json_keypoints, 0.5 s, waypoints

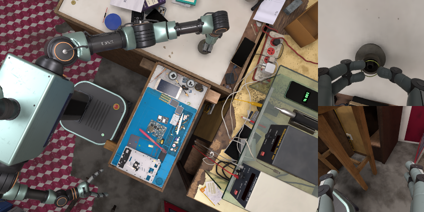R 345 -307 609, 68 54 -50, 56 -82 -14, 126, tips 0 -75 146, 12 74 147, -12 74 147. L 541 628 821, 0 0 -100, -23 97 0, 19, tips 0 19 130, 12 -17 130, -12 -17 130. Camera 484 167 1912, -3 6 -100, 91 42 0
{"right": {"points": [264.0, -372.1, 668.8, 304.6, -247.2, 618.9, 385.7, -367.0, 598.9], "thumb": [0.0, -74.9, 145.6], "index": [11.5, 73.6, 146.7], "middle": [-11.5, 73.6, 146.7]}, "left": {"points": [540.5, 628.2, 940.9, 536.2, 647.4, 820.9, 545.1, 609.2, 820.9], "thumb": [0.0, 18.8, 129.7], "index": [11.5, -17.5, 130.4], "middle": [-11.5, -17.5, 130.5]}}

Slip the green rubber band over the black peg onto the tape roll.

{"right": {"points": [264.2, -371.9, 668.7, 304.9, -247.0, 618.8, 386.0, -366.8, 598.9]}, "left": {"points": [540.5, 627.3, 922.8, 534.2, 655.6, 802.8, 546.8, 599.1, 802.8], "thumb": [0.0, 31.3, 130.8], "index": [11.5, -30.9, 131.6], "middle": [-11.5, -30.9, 131.6]}}
